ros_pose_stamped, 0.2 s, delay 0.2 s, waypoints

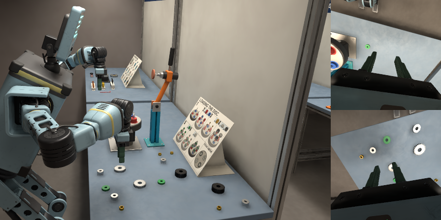R 388 -352 156, 0 0 -100, 0 100 0, 35. L 349 357 262, 0 0 -100, 0 100 0, 52. Base. Camera 247 -1392 719, 27 91 -32, 96 -27 6
right_pose: {position: {x: 0.3877, y: -0.3523, z: 0.1556}, orientation: {x: 0.000, y: -1.000, z: 0.000, w: 0.001}}
right_gripper: {position: 0.0353}
left_pose: {position: {x: 0.3488, y: 0.3571, z: 0.2622}, orientation: {x: -0.002, y: -1.000, z: -0.001, w: 0.001}}
left_gripper: {position: 0.0517}
base: {forward: 0.0000, left: 0.0000, turn_left: 0.000}

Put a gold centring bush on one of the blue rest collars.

right_pose: {position: {x: 0.3757, y: -0.4320, z: 0.1356}, orientation: {x: -0.009, y: -1.000, z: 0.000, w: -0.002}}
left_pose: {position: {x: 0.3487, y: 0.3573, z: 0.2623}, orientation: {x: 0.000, y: -1.000, z: 0.000, w: 0.000}}
base: {forward: 0.0002, left: -0.0005, turn_left: 0.001}
